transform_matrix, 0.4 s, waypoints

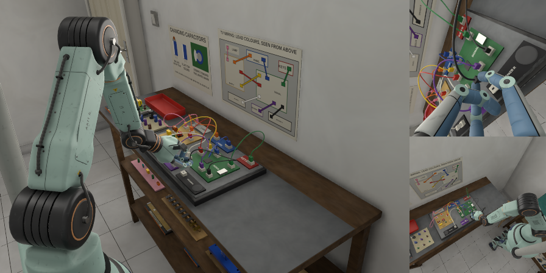R 446 308 102, 72 3 -70, -70 2 -72, 18, tips 0 27 100, 12 2 145, -11 2 146. Base. Camera 0 -605 758, 43 76 -49, 84 -53 -8
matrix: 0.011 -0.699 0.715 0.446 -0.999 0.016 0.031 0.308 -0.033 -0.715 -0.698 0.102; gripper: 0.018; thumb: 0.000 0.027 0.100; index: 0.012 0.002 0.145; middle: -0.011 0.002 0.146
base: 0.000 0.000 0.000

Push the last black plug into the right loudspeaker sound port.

matrix: 0.019 -0.699 0.715 0.448 -0.999 0.010 0.037 0.310 -0.033 -0.715 -0.698 0.096; gripper: 0.003; index: -0.002 -0.002 0.139; middle: 0.001 0.000 0.140
